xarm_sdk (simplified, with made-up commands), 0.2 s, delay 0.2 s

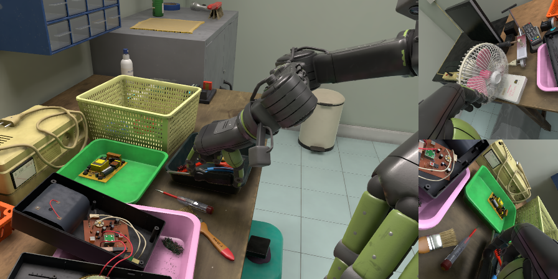R 404 -421 63, -16 -22 -96, 66 -75 6, 50, tips 15 2 125, 15 90 126, 7 45 63, -10 42 57, -22 41 51. L 511 -37 244, 0 0 -100, -100 0 0, 96, tips 15 12 123, 21 -106 124, 4 -106 125, -13 -107 122, -28 -104 102. Camera 715 37 437, -48 -74 -47, -85 53 4
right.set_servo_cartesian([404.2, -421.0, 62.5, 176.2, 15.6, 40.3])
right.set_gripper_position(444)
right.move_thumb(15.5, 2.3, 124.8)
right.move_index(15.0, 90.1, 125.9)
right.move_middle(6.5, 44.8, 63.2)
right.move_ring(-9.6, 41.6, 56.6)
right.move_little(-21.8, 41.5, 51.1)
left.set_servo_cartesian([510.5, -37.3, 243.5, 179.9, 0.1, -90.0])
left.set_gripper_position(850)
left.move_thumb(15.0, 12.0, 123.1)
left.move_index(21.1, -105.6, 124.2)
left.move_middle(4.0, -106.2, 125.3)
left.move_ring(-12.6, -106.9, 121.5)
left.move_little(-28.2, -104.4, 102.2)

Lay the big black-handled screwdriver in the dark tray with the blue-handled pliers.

right.set_servo_cartesian([404.1, -421.8, 67.7, 176.1, 15.5, 40.0])
right.set_gripper_position(311)
right.move_thumb(15.6, 17.1, 124.9)
right.move_index(15.8, 75.8, 126.1)
right.move_middle(6.6, 45.0, 63.1)
right.move_ring(-10.6, 42.6, 55.6)
right.move_little(-21.2, 40.8, 51.5)
left.set_servo_cartesian([510.6, -37.4, 243.5, 180.0, 0.1, -90.0])
